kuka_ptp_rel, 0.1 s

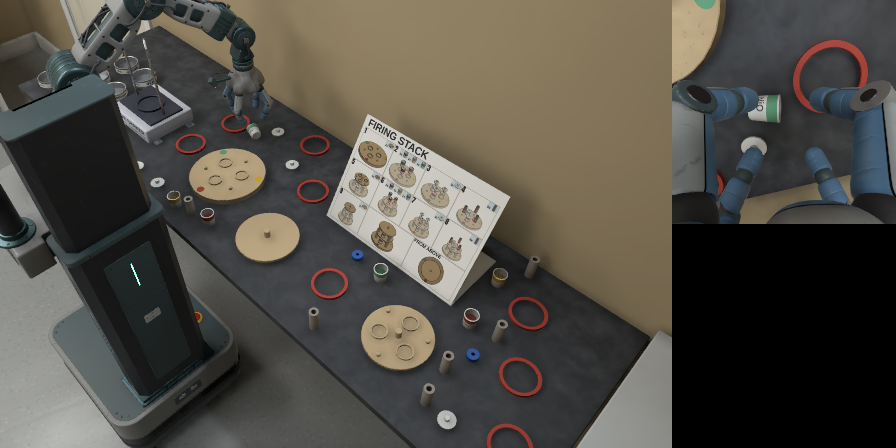R joints 62 42 44 89 0 47 -40, 34 -573 837, 0 1 -100, 44 -90 -1, 72, tips 0 -45 157, 45 0 158, 0 45 158, -45 0 158. Torso joints 593. Base. Camera -1166 253 1907, 47 -48 -74, -71 -71 0

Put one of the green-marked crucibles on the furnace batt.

PTP_REL {A1 -0.09, A2 -0.07, A3 1.45, A4 0.04, A5 -0.02, A6 -1.51, A7 0.18}
GRIP(71.8)
